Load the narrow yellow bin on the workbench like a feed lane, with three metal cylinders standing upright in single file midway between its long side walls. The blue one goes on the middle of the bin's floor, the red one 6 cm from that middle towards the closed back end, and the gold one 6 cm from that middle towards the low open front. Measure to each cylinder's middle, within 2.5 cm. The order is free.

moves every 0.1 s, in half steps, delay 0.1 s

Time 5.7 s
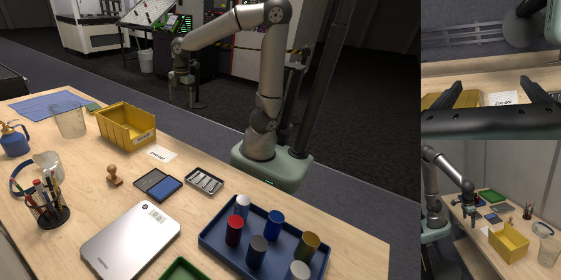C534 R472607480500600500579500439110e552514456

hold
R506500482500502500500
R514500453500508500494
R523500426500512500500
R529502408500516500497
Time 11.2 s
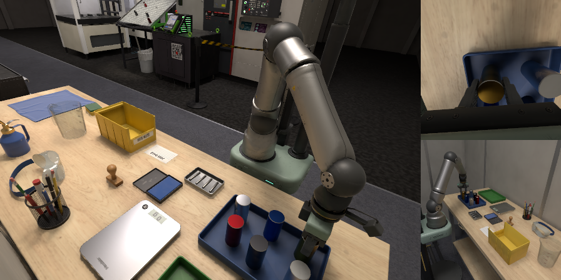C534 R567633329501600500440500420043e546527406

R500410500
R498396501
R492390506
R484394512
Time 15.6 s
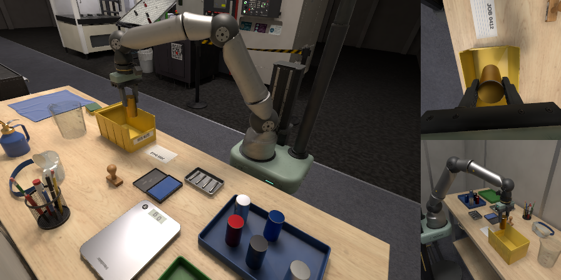C534 R421604459500600499440500420043e509528448

R497582500
R498584497
R500582497
R502574499
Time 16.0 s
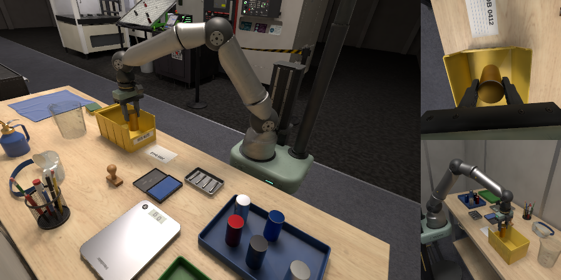C534 R421623459501600499440500420043e504531448

R502558499
R500544500
R500528500
R500516500
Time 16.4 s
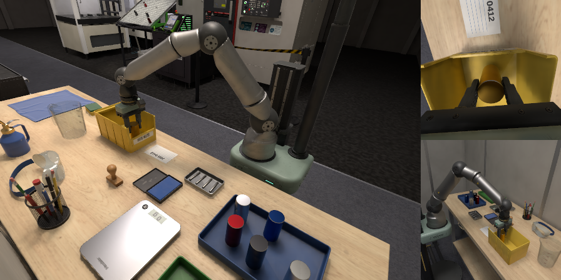C534 R421634459501600499440500420043e500534447

R502506499
hold
hold
R500498500
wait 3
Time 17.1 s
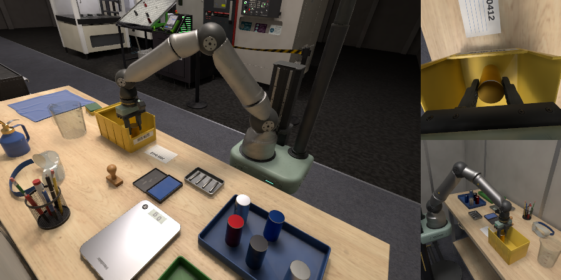C534 R421635459501600499440500420043e500534447

R500500500500500500520
hold
hold
hold
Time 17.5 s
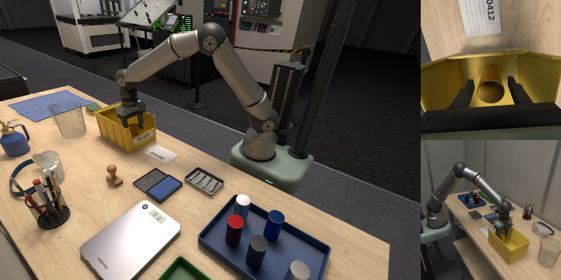C534 R421635459501600499440500420063e500534447

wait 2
R501470502
R501438502
R501416502
R503408498
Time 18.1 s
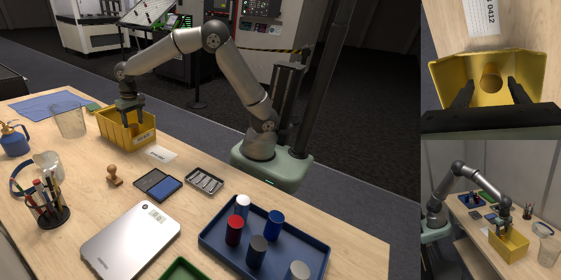C534 R421623459500600499440500420063e504531448

R524416478
R547434457
R567460439
R577484433500500500504
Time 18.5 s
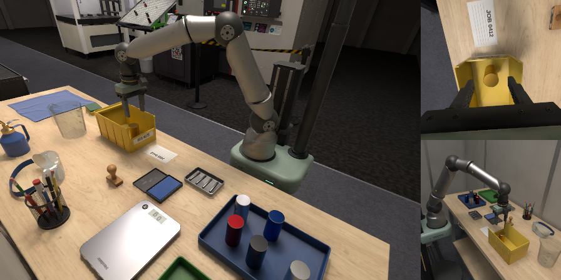C534 R430609450500600499440500420063e517524446

R580496431
R580498431
R577498430
R579498429
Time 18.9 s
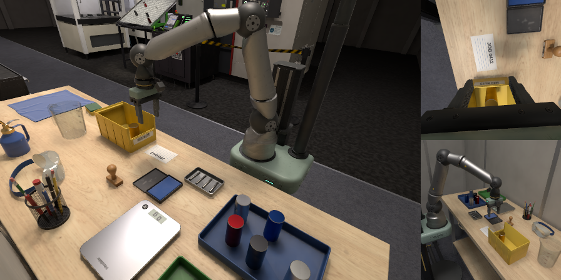C534 R448608435500600500440499420067e533518445

R579498429
R576498432499500498505
R577498433
R578498435
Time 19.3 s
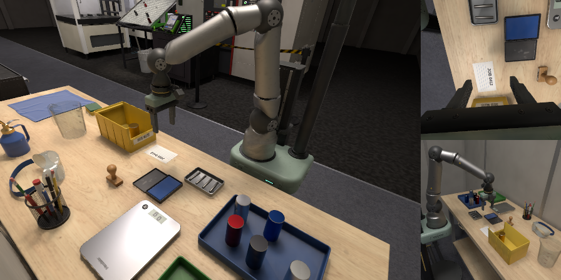C534 R466608420500600499440499420072e545515447

R579496432
R578498428
R578500428
R576500429
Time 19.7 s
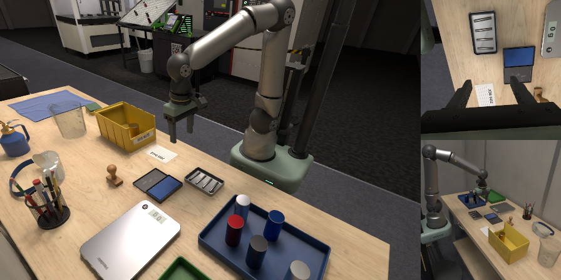C534 R483607404500600499440500420072e554514450

R576500429
R577502430
R579502432
R579500432
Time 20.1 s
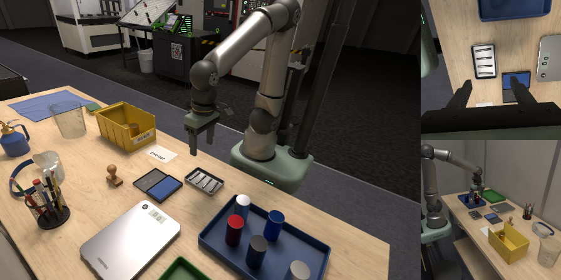C534 R501607389500600499440499420072e557514451

R577500430
R575500430
R575498430
R576496429
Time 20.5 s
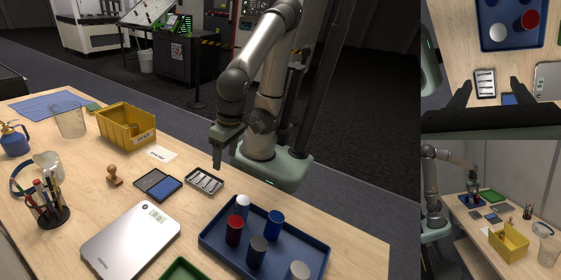C534 R518607373500600499440500420072e557514448

R576498429
R578500428
R579504429
R577510433
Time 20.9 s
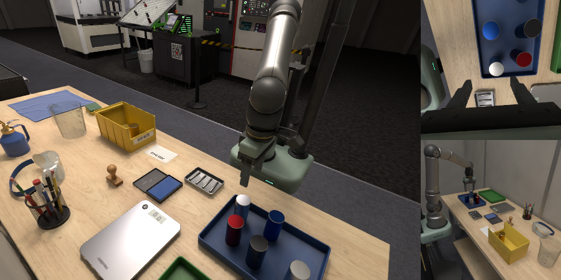C534 R535607357500600499440500420072e554515440

R569526439
R561540448
R539548466
R518548483
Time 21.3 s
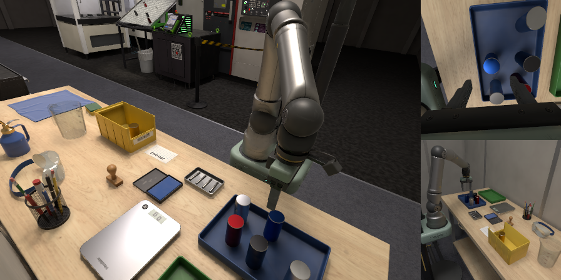C534 R548615346500600499440500420072e550517429

R506530495
hold
R500500500500500500500
hold
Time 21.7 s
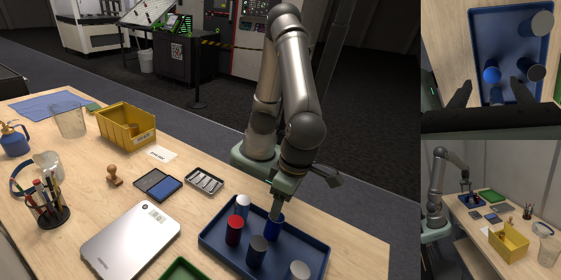C534 R549619345500600499440500420072e550518426

R500504500500500500496
R501522502
R500546500500500500492
R500556500
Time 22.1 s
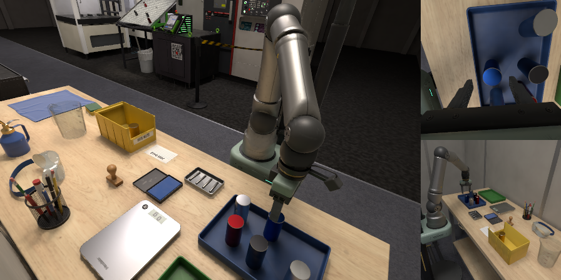C534 R549624345500600499440500420064e549519424

R500554500
R500544500e483510475
R499532498
hold
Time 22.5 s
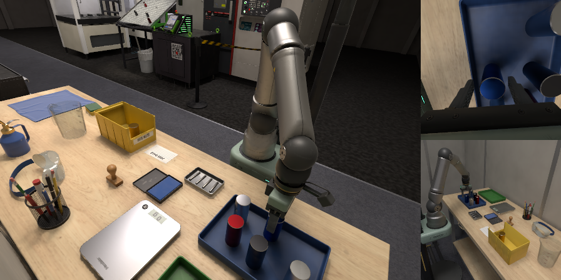C534 R549634345500600500440500420064e546521419

R500504500500500500503
hold
R500500500500500500461
hold
